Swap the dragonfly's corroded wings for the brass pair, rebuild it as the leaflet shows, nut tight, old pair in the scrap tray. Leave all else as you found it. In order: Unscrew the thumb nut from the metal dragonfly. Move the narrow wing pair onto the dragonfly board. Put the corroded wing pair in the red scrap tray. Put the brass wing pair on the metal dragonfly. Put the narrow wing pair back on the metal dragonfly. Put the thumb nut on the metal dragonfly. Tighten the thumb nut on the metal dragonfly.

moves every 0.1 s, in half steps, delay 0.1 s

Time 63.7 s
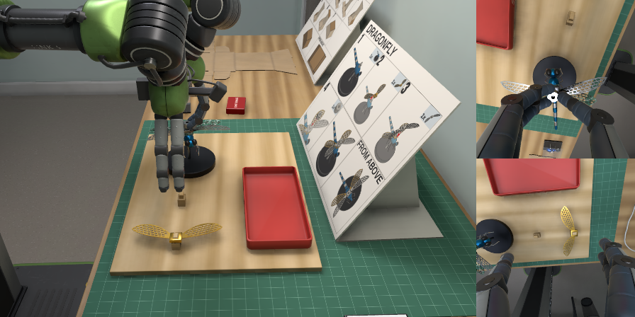C533 R474594399500600500503500400126t500425646i512574647m488574647e389531394 L473605447500600501402500483005t500511644i512490646m488488646e418514483

L499496502500460500500t500477487m500522488
L499496502500460500500
L499496502500460500500
L499496502500460500500
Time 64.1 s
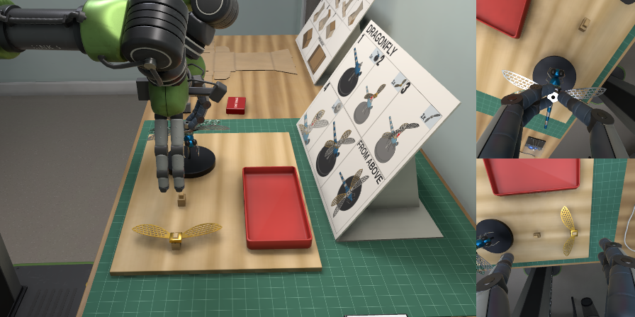C533 R474594399500600500503500400126t500425646i512574647m488574647e389531394 L473605447499600501408500460005t500511644i512490646m488488646e416516485

L499496502498462499500
L499496502498464499500
L499496502498474499500
hold
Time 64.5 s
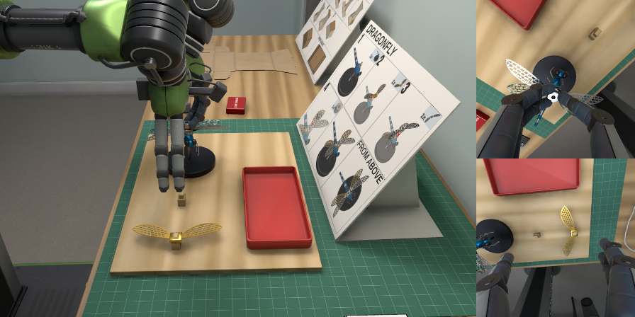C533 R474594399500600500503500400126t500425646i512574647m488574647e389531394 L473605447499600501419500441005t500511644i512491646m488488646e412519488

L499496502500496500500
hold
hold
hold
L499496502500488500500
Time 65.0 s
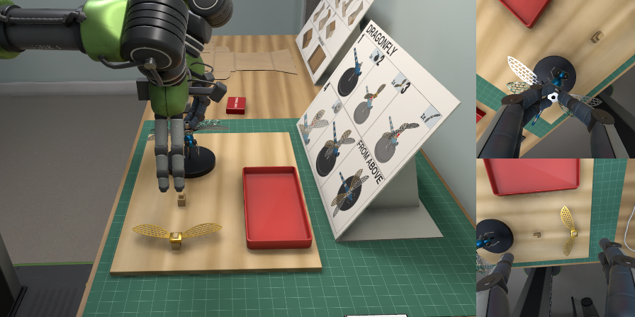C533 R474594399500600500503500400126t500425646i512574647m488574647e389531394 L473605447499600501422500438005t500511644i512491646m488488645e411519488

L499496502500476500500
L499496502500466500500
L499496502498462499500
L499496502498460499500
